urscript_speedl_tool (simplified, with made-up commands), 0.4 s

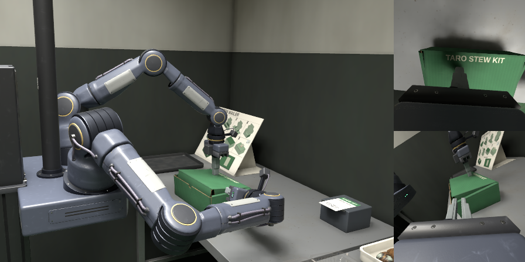R 121 439 1147, -41 14 90, 88 33 34, 10. L 84 456 1401, 1 100 0, 49 0 -87, 0. Base. Camera 559, 0 20 98, 100 -2 0

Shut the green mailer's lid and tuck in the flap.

right: speedl(in_tool([0.067, 0.144, -0.142, -0.51, 0.77, 0.92]), a=5)
right: rq_move(186)
left: speedl(in_tool([-0.004, -0.001, 0.025, 0.00, 0.00, 0.00]), a=5)
left: rq_move(255)
set_base([0.000, 0.000, 0.000])
